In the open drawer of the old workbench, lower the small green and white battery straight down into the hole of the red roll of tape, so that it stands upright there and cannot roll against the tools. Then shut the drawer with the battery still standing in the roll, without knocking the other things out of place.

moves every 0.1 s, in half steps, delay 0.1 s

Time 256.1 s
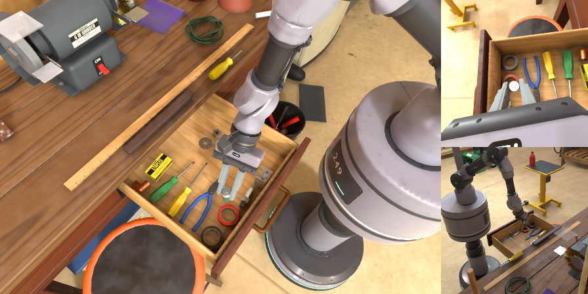C559 R517682326483588456410503542025e548544353

R509518473491482509500
R508524481495490505500
R503516492
R500504498498498500500
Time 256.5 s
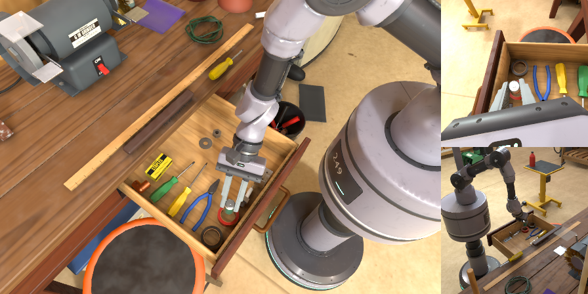C559 R519686320484584447404500529025e545550354

hold
hold
R500510500
R500522500
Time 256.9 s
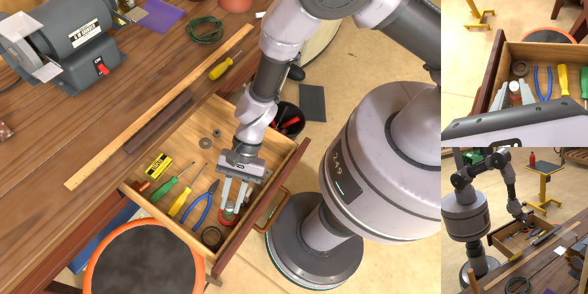C559 R519686320484583447404500528025e544551354

R498530500
R498536502
R500534502
R500528500
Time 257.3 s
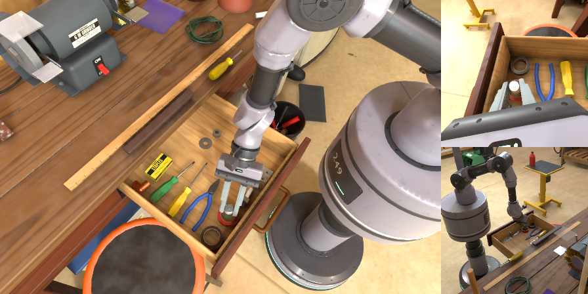C559 R519693320485583446404501528025e542558355

R500518500
R500510500
hold
hold
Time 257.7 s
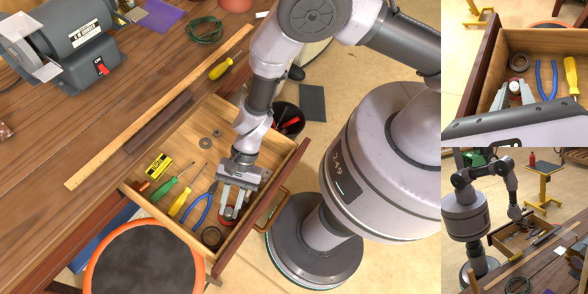C559 R519698320484583446404500528025e540562355

hold
R500500500500500500514
R500500500500500500511
hold
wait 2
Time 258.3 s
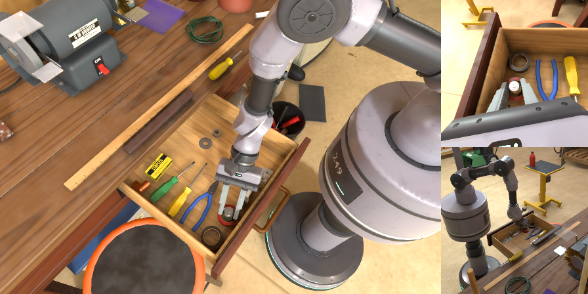C559 R519698320484583447404500528039e540562355

hold
R500490500
R500468500
R502448500502504498500
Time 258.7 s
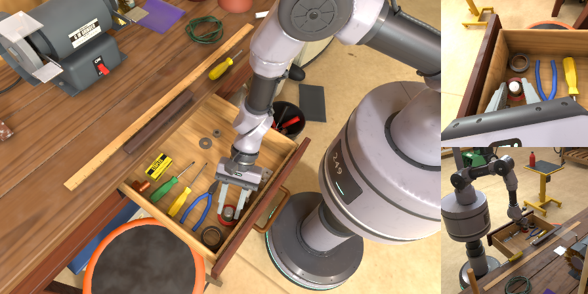C559 R519696320484583447404500528036e540561355

R502438500505512493500
R504442502507518487464
R508458501506524483500
R512470499508530481500
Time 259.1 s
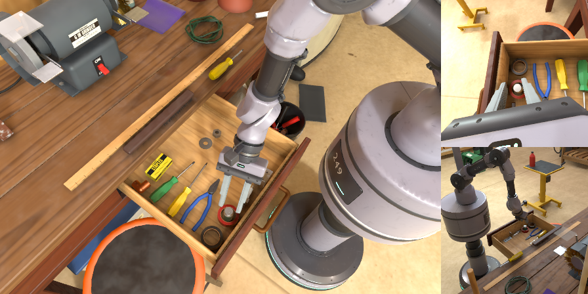C559 R520683320484586452408505539036e546547352

R514474498510530481500
R518478498510530483500
R522480497510530483500
R524484497510530483500
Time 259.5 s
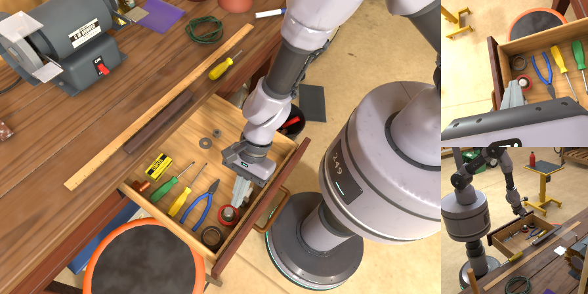C559 R523677320486591461421513560000e552539346

R528488495510530483500
R532492494510532485500
R532494496513532486500
R534498496513530486500
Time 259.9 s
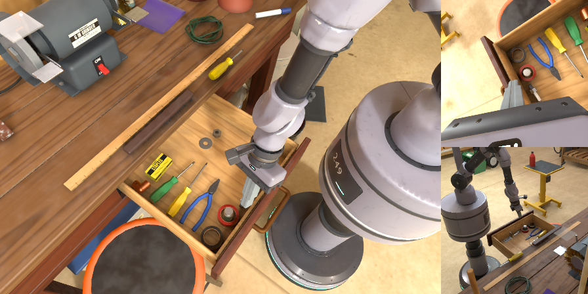C559 R529675319489595472441516579000e556533340

R534500494513530486500
R536502494513532488500
R538502494515532490500
R538502496515532492500
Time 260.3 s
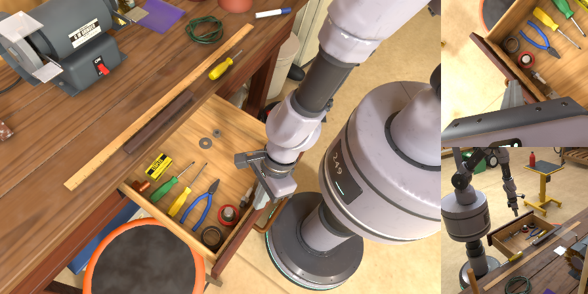C559 R537674318492598484463512592000e560530333

R538502496515532494500
R538502496516532496500
R540502495516532498500
R542504495516532502500
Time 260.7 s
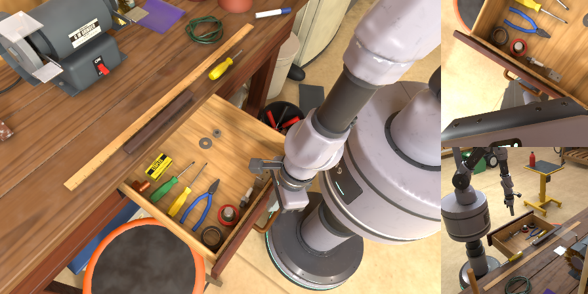C559 R545674317493600497488502599000e564528324

R542504495517532504500e520502449
R544506495517532508500
R537508492515532510500
R540518495516530512500
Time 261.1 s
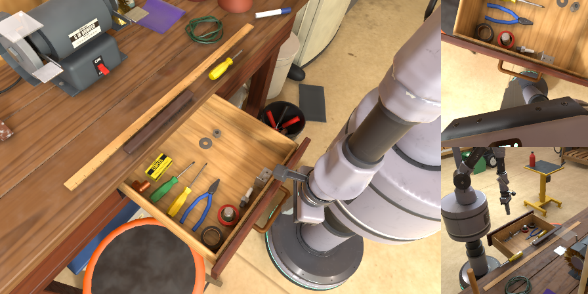C559 R554675315489599512513489599000e569528313

R536522498516528516500
R526530499514528518500
R518534502510528519500
R510536503509528521500
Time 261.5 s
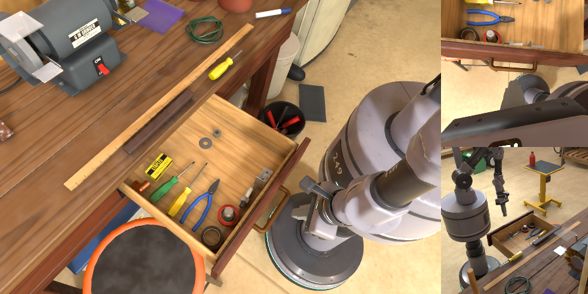C559 R561681315481594527537482591000e572535297

R502536504505528524500
R498534504503528524500
R495532505501526524500
R495530505499524524500
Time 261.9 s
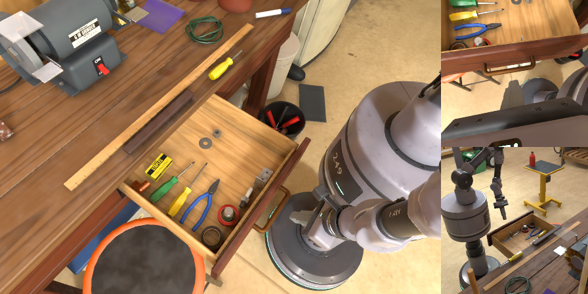C559 R561689316471589535559487580000e574547284

R494530503497522523500
R494528503498516518500
R494528503499510512500
R498522502499506506500
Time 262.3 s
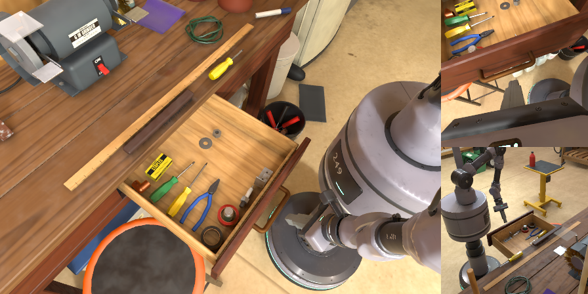C559 R560695316463584539571498570000e575559276

R498510500
hold
R500500500
hold
R496500502
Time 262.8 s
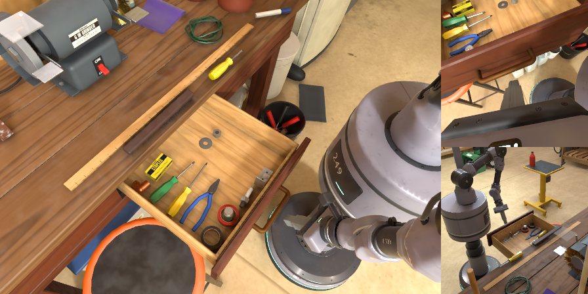C559 R559698317462584539572500569000e575563274

R489500507
R483500512
R480500514
R472500521
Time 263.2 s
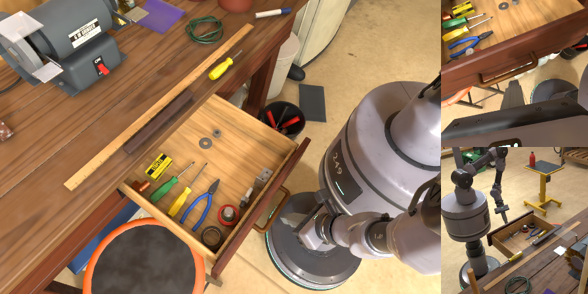C559 R557698319463584539572500569000e572563276

R463500528
R448498538502500502500
R437498548
R430498553502502504500
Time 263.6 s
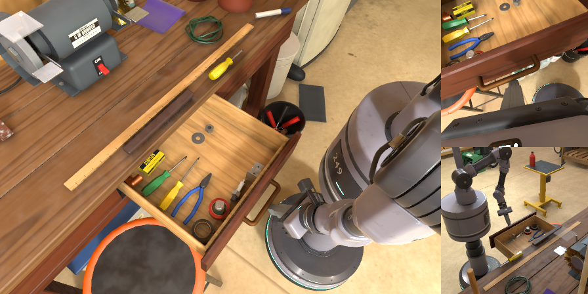C559 R547698325462584539572500570000e562563285

R426496555
R424496557504502504500
R422496557
R424496555503500506500
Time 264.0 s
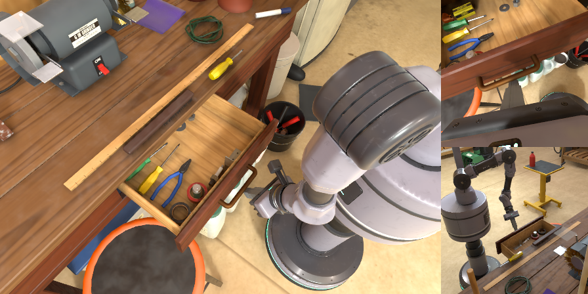C559 R531698338462583540572499569000e549562303

R424494555503500506500
R424494555
R424494555505500505500
R426492553505500505500
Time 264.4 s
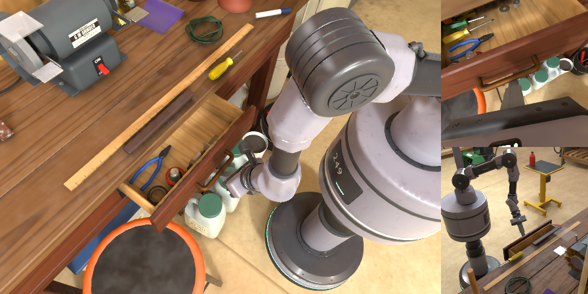C559 R514698350461583541572500569000e542562321

R428492553
R431492548503500506500
R440492541
R450492534505500505500
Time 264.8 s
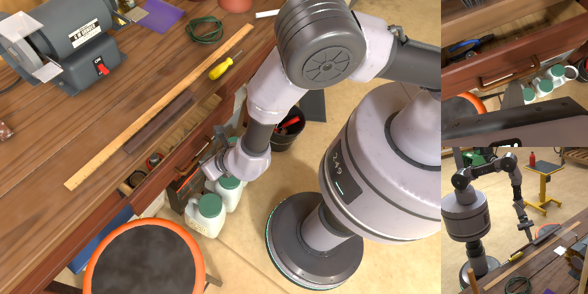C559 R498699362460582542572500569000e539564333

R459490527
R468490522
R478492515
R485492508
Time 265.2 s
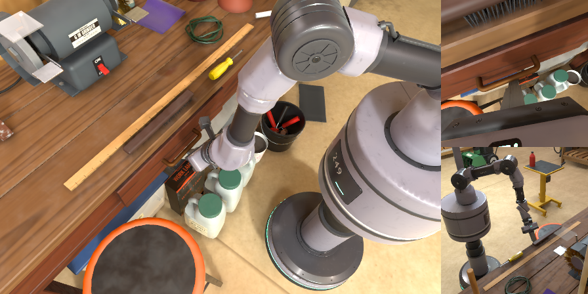C559 R490698368460581543572499569000e538566339

R489492505
R491492505
R491492505
R491492505
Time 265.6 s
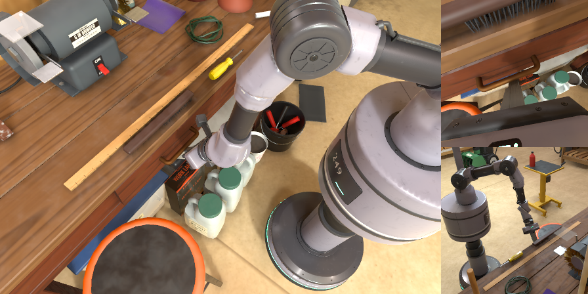C559 R489698369460581543572499569000e538566340

hold
R491492505503502506500
hold
hold
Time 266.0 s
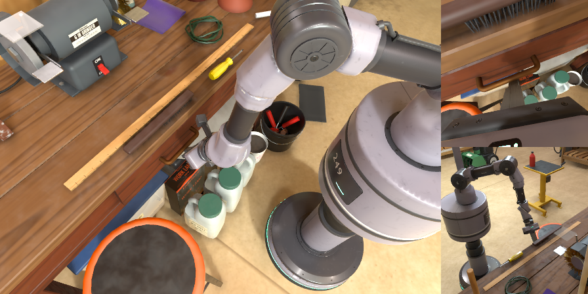C559 R489698369460581543572499569000e538566340

R504492496
R518490484502500504540
R542486467502500504540
R559486457500500502540
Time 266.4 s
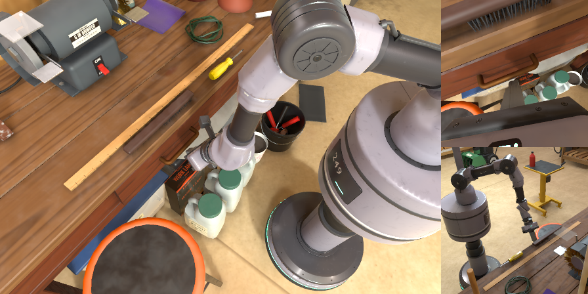C559 R492697367459580543572500569000e538565339

R563478454500500500540
R563468456500500498540
R554464461500500498540
R543466471500502498540
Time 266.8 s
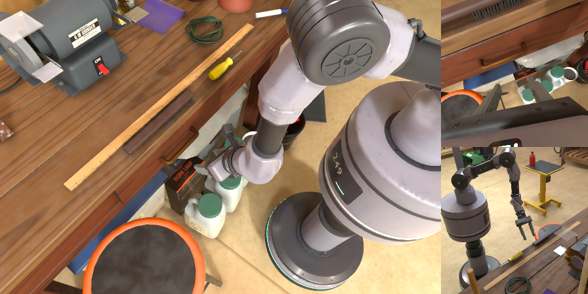C559 R505691357458580543572501569075e541558330

R532474480500502498526
R523482487
R511490493
hold
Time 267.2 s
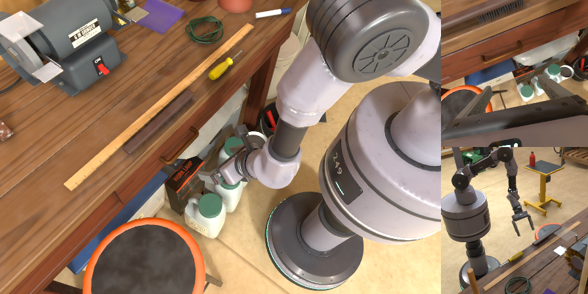C559 R511685353458580543573501569110e546551325

hold
hold
hold
hold
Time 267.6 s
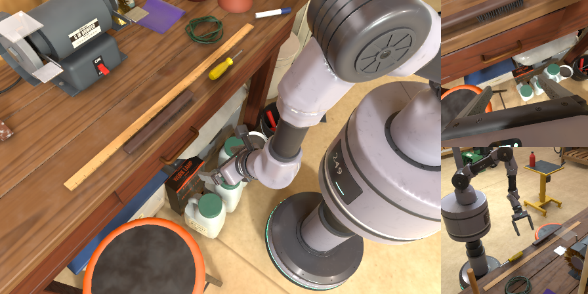C559 R511685353459580543573500569110e546551325

hold
hold
hold
hold
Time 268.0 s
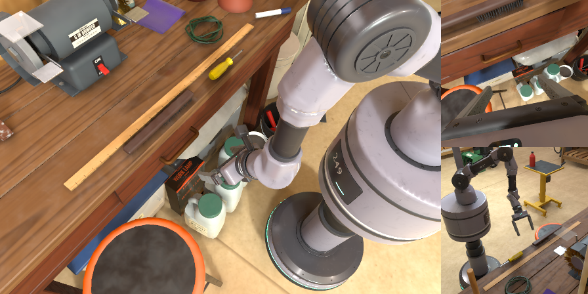C559 R511685353459580543573500569110e546551325

hold
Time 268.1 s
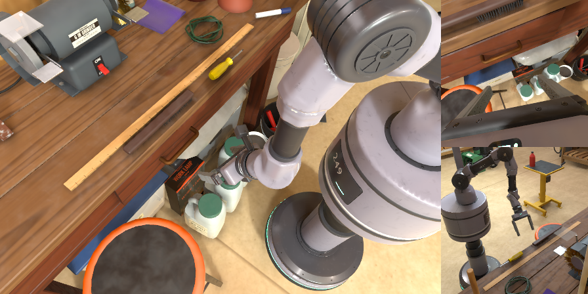C559 R511685353459580543573500569110e546551325

hold
hold
hold
hold
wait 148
done
